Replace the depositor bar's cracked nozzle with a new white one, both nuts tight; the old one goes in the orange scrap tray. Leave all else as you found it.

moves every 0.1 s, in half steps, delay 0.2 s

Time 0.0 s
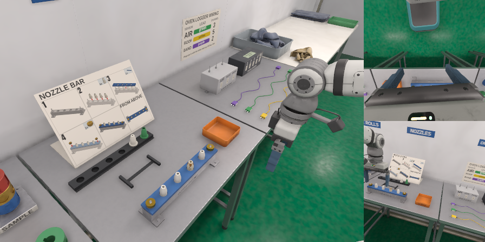C538 R563614363500600500444500417110e634534306

hold
B503500500
B509500500
B519500500
B528500500
B537500500
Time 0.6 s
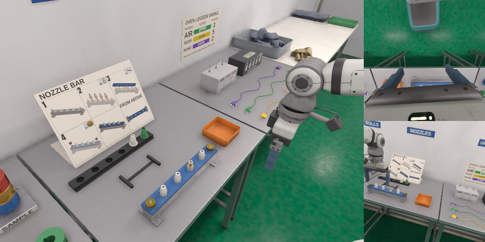C538 R561613364500600500444500417110e632534307

B543500500
B549500500
B552500500
B554500500
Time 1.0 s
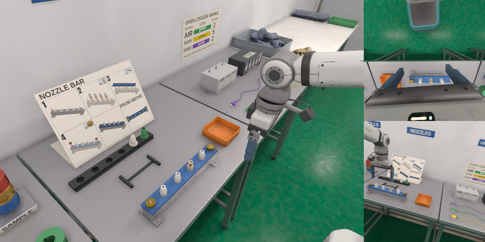C538 R549614373500600500444500417110e621534315

B553500500
B550500500
B545500500
B539500500
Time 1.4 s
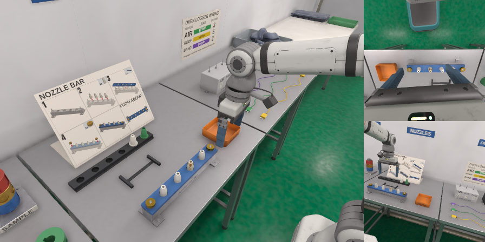C538 R531614385500600500444500417110e604534327

B531500500
B521500500
B510500500
hold
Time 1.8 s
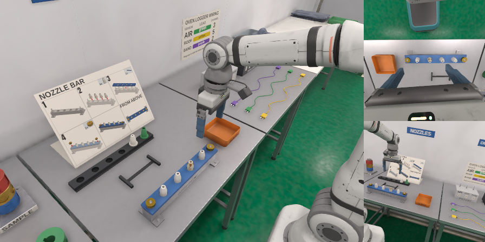C538 R519614393500600500444500417110e591534336

hold
hold
hold
hold
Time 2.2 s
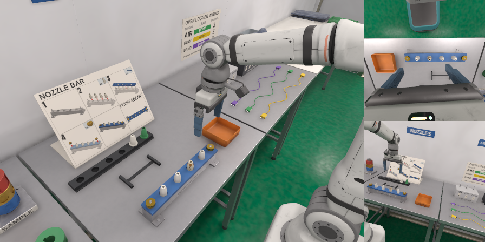C538 R518614394500600500444500417110e589534337

R505512508500512500460
R507524518500524500460
R512536525500534500460
R514536529500538500460
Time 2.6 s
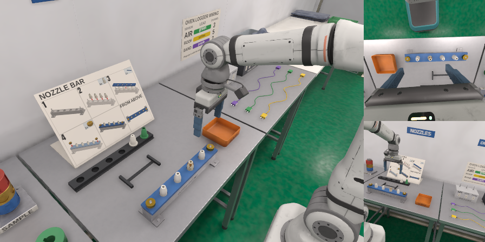C538 R519615395500600500440500420108e589534337

R514538531500540500460
R514538533500540500460
R514540531500540500465
R514538531502540500500
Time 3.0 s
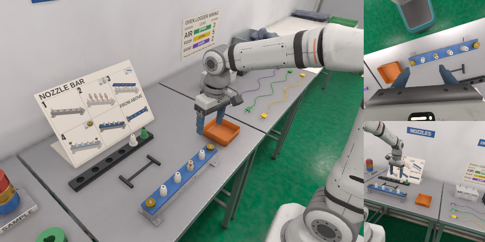C538 R522623401500600500421500439072e586534340

R514540531502540500500
R514540531500538500500
R514538529500538500500
R516538529500540500500
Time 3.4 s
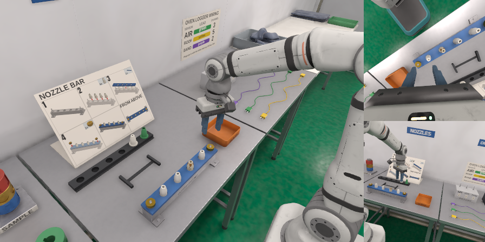C538 R525631407500600500407500463042e584535344

R514538529500540500500
R514542529500538500500
R512554527502536500500
R512564525502532500500
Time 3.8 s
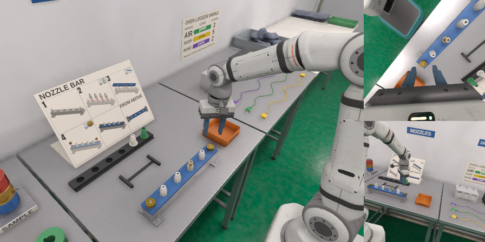C538 R527637412500600500401500486042e581536349

R507560516500520500500
R505546508
R502526500500502500500
hold
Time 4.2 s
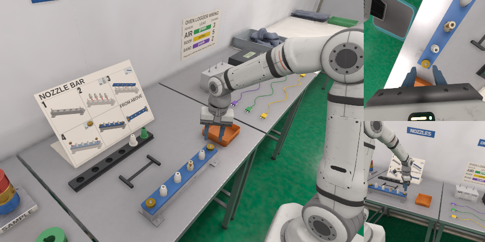C538 R529650417500600499400500507042e576538356

hold
R500498500
hold
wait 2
R496520502
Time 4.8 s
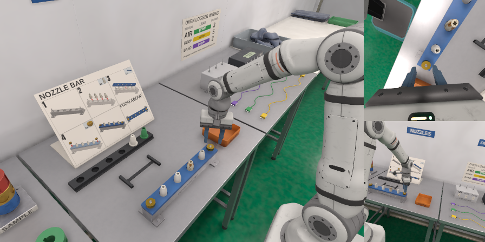C538 R530652417500600500400500508042e575539358

R492540505
R492552505
R496544500
R500526498502500500500
hold
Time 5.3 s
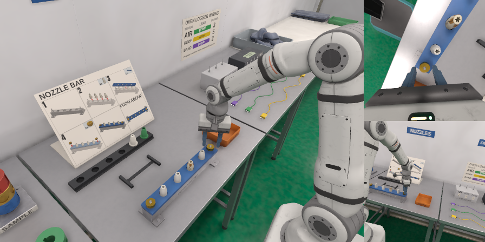C538 R528659418500600499400500508042e572540361

hold
R500498500500500500476
hold
R500500500
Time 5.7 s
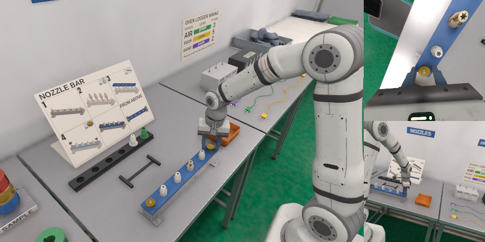C538 R528662417501600500400501508042e571541363

hold
hold
hold
hold
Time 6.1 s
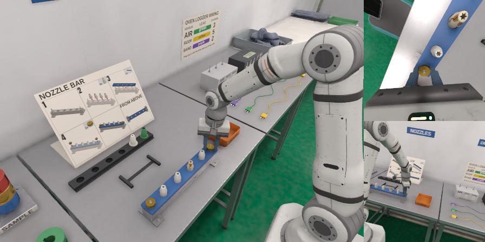C538 R528662417501600500400501508029e571541363

hold
R500500500500454500500
R500500500500410500500
R500500500500384500500
R500500500500382500500
R500500500500380500500
